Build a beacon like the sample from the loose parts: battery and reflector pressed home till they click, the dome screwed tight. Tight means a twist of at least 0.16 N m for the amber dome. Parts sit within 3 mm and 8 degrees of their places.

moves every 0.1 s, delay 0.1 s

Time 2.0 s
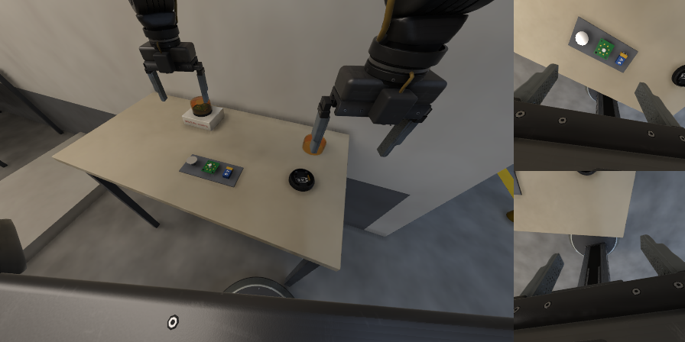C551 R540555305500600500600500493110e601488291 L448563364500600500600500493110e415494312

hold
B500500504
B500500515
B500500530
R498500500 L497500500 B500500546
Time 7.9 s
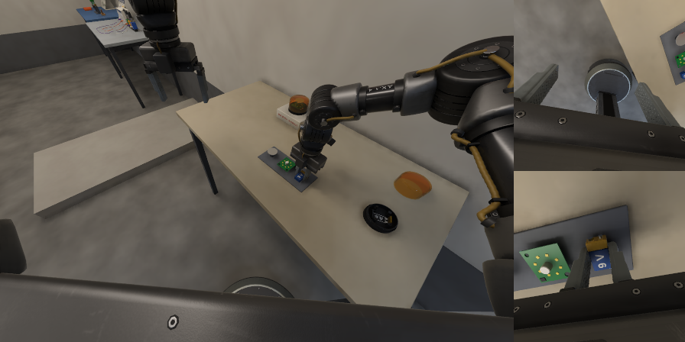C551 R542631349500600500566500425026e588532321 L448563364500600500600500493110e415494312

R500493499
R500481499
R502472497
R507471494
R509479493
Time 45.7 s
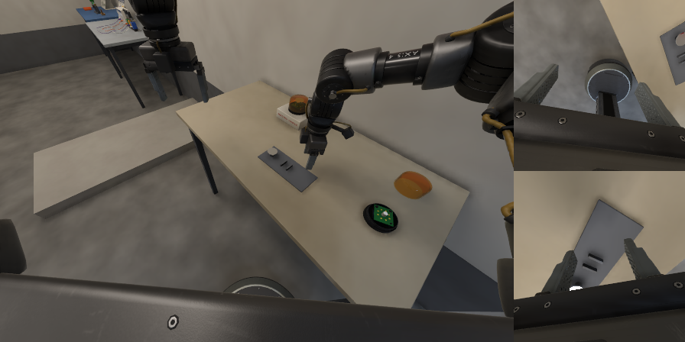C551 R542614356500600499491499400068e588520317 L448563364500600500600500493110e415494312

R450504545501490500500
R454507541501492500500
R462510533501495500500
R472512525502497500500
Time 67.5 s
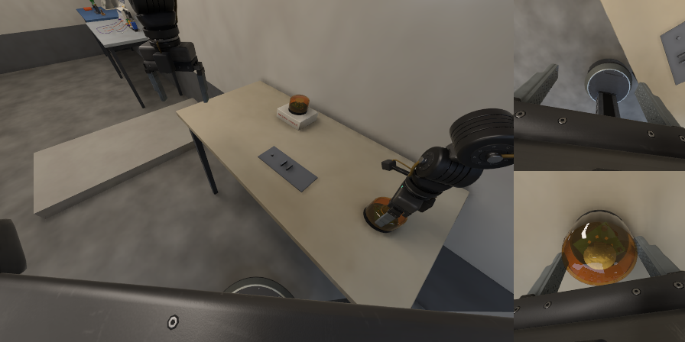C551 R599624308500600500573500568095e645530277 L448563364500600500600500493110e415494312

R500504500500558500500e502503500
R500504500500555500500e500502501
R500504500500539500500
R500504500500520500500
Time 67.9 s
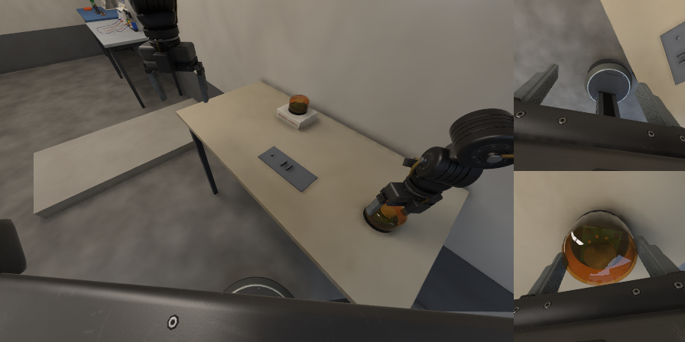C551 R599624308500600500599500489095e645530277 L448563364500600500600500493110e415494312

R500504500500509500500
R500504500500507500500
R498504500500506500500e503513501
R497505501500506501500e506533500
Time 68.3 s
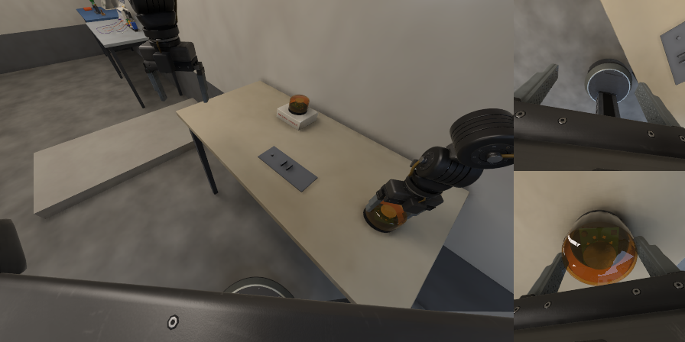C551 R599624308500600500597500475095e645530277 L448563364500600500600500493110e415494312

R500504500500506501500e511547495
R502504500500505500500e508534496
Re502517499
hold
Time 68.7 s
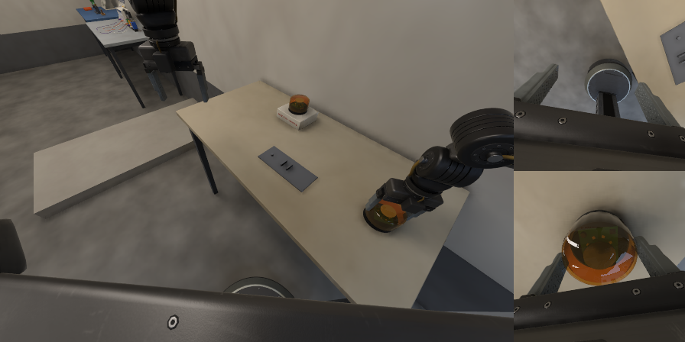C551 R599624308500600500595500469095e648543276 L448563364500600500600500493110e415494312

hold
R502504500500500500515
hold
hold
hold
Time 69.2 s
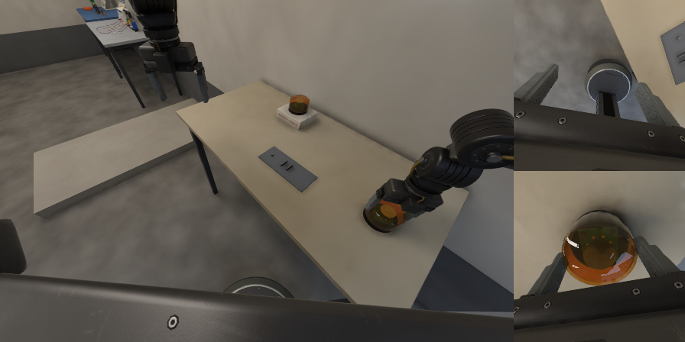C551 R599624308500600500595500469095e648544276 L448563364500600500600500493110e415494312

hold
R499499500500492500500e499495501
R498499499500479500500e498484501
R498499500500464500500e495476503
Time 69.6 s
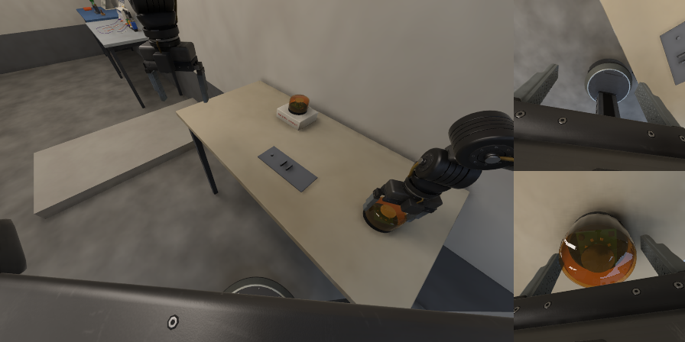C551 R599625308500600500596500472110e648544276 L448563364500600500600500493110e415494312

R499500500500452500500e496476502
R500499500500445500500e497483501
R500499499500444500500
R500499499500443500500
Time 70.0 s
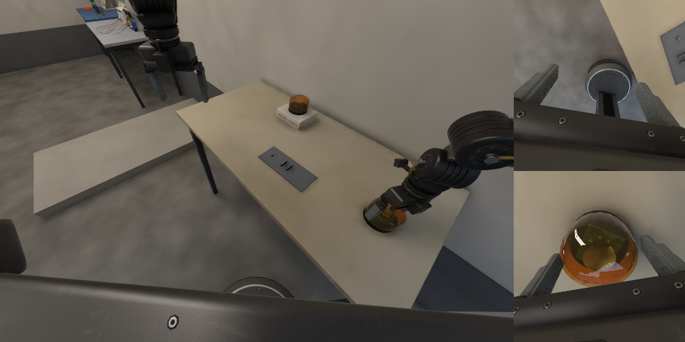C551 R599625308500600500595500532110e646536277 L448563364500600500600500493110e415494312

R500500500500444500500e500499500
R500500500500444500500
R500500500500443500500
R499500499500443500500e499499501
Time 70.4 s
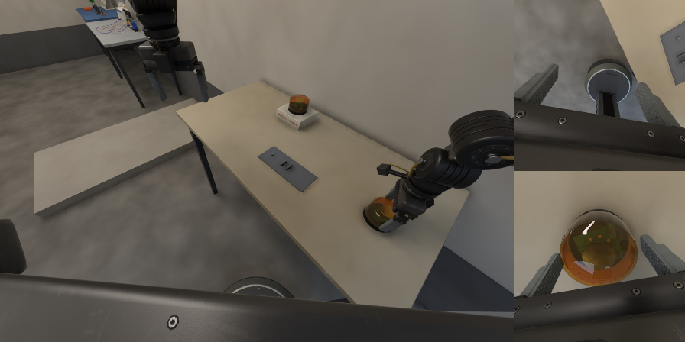C551 R599625308500600500544500590110e646535277 L448563364500600500600500493110e415494312

R499500499500443500500
R500499500500443500500
R500499500500444500500
R500500500500444500500e500499500
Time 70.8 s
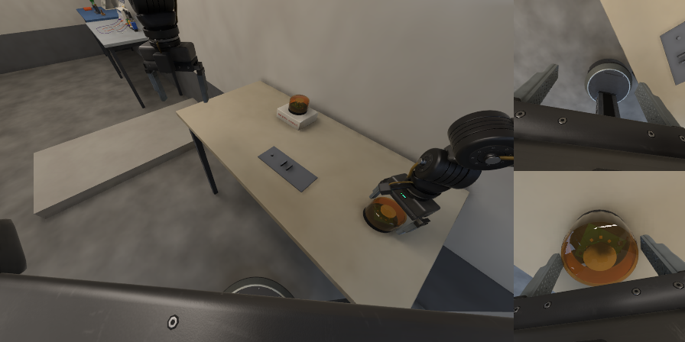C551 R599625308500600500466500594110e646535277 L448563364500600500600500493110e415494312

R500500499500443500500
R500499499500442500500
R500499499500443500500e499498500
R500500500500444500500
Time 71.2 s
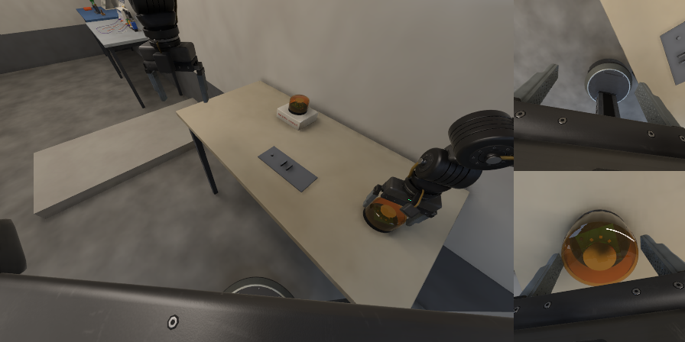C551 R599624308500600500409500541110e646535277 L448563364500600500600500493110e415494312

R500500500500443500500
R501499500500443500500
R501499500500443500500e502500498
R500500500500443501500
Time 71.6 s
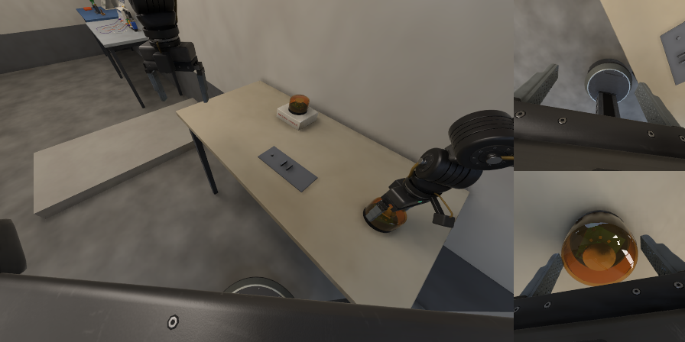C551 R599624308501600500403500474110e646535277 L448563364500600500600500493110e415494312

R500501500500443500500e501498499
R500501500500443500500
R500500500500443500500
R500499500500444500500e499497500
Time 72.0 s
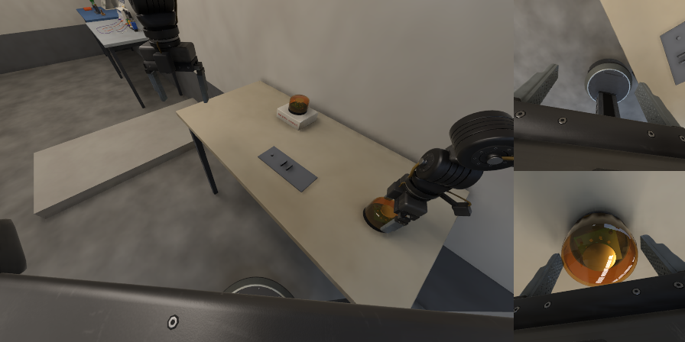C551 R599624308500600500461500408110e646535276 L448563364500600500600500493110e415494312

R500499500500443500500
R499499500500443500500
R499500500500444500500
R500500500500452500500
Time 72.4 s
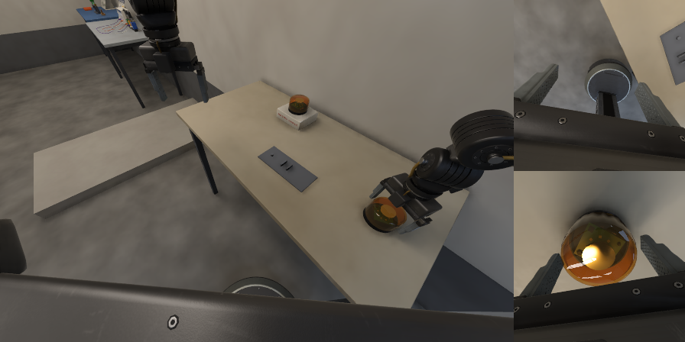C551 R599624308500600500529500404110e646534276 L448563364500600500600500493110e415494312

R500499500500464500500e498498501
R499500500500475500500e496488502
R499500499500483500500e493480503
R499499499500491500500
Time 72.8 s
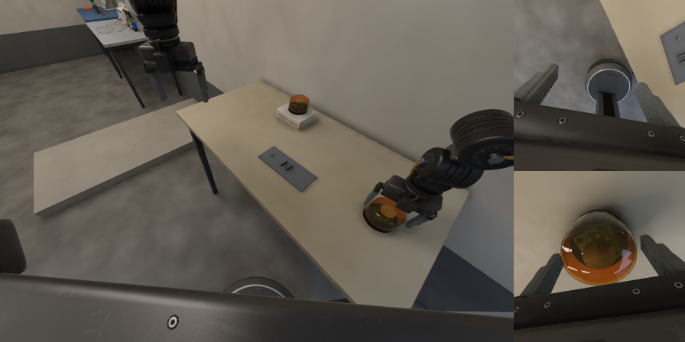C551 R599624308500600500581500441110e646533277 L448563364500600500600500493110e415494312

hold
R500500500
hold
hold
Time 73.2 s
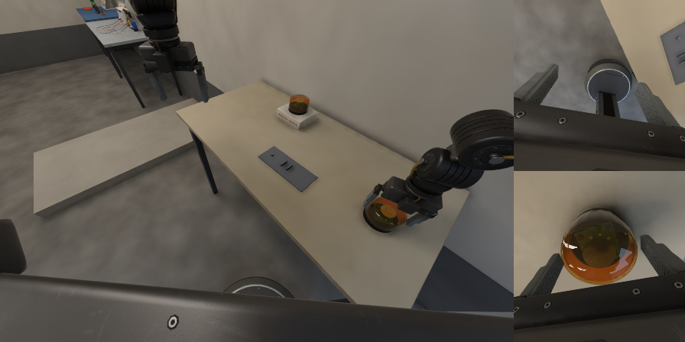C551 R599624308500600500585500447110e645530277 L448563364500600500600500493110e415494312

hold
R500499500500501500460
R500500500500500500460
R500500500500500500460
hold
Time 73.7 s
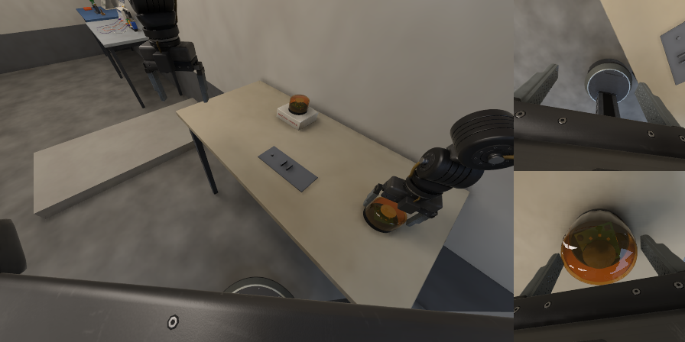C551 R599624308500600500585500447109e645530277 L448563364500600500600500493110e415494312

R500500500500500500460
R500500500500500500490
R499502500500500500490e496490503
R499505500500500500490e487474508
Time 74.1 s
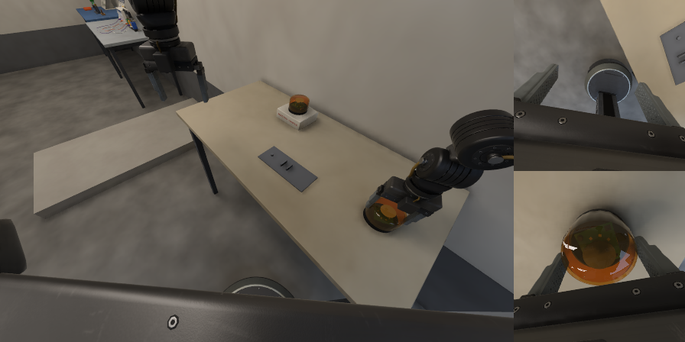C551 R599624308500600500585500447094e645530277 L448563364500600500600500493110e415494312

R500506500500507500500e488477507
R501507500500520500500e500502501
R501507499500535500500e511525496
R502507499500548500500e512529496
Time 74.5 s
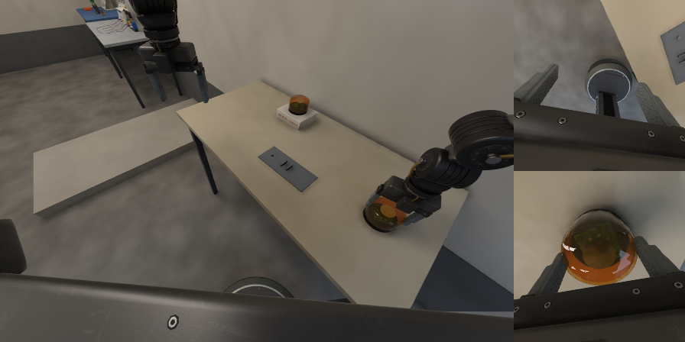C551 R599624308500600500578500438094e643523279 L448563364500600500600500493110e416494312

R502507498500556500500e507519498
R502507497500558500500e503509499
R502507497500558500500e502505499
R502507496500558500500e502504499
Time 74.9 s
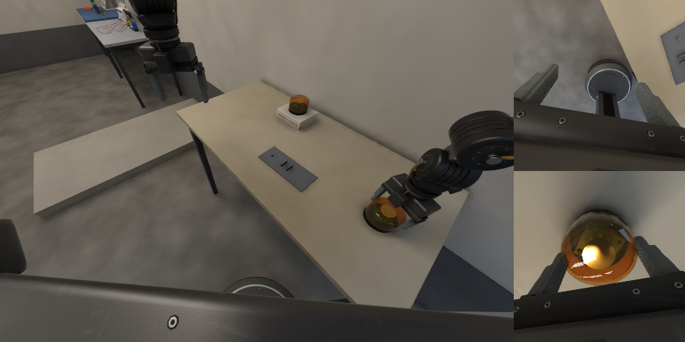C551 R599625308500600501518500402094e645530277 L448563364500600500600500493110e415494312

R502507496500558500500e501504500
R502507496499558500500e502504500
R501507495499558500500e502504500
R501507495500558500500e501504500
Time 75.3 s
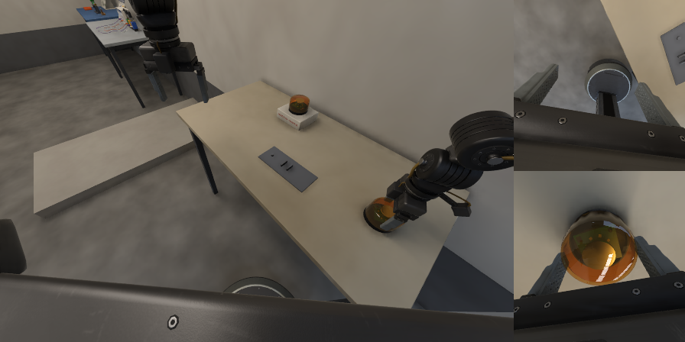C551 R599624308500600500441500419094e645530277 L448563364500600500600500493110e415494312

R501507495499558500500e501504501
R500507495499559500500e500503502
R500507495499558500500e500503502
R499507495499558501500e499503502
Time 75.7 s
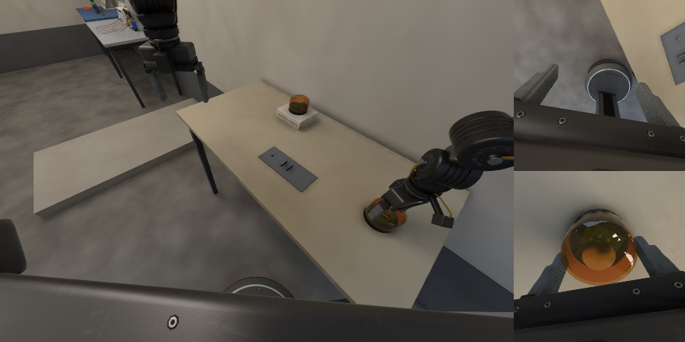C551 R599624308501600501401501486094e645530277 L448563364500600500600500493110e415494312

R498507495499558501500e500503502
R498507495499558501500
R498507496499558501500
R499507497500558501500
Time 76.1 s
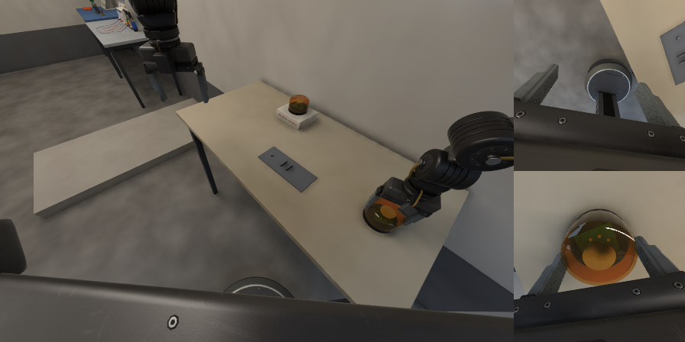C551 R599625308500600500416500554094e644530277 L448563364500600500600500493110e415494312

R498507498500559501500e499504502
R498507498500558501500e500501501
R498507499500558501500e499502502
R499507499500558501500e500504501
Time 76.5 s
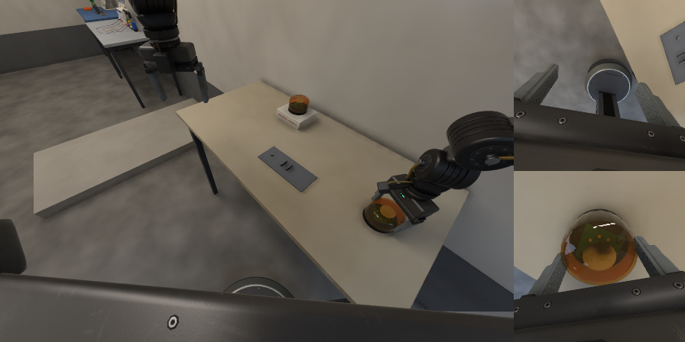C551 R599625308501600500490500600094e644530278 L448563364500600500600500493110e415494312

R499507500500558501500
R499507500500558500500
R500507501500559500500
R500507501500557500500e501504501
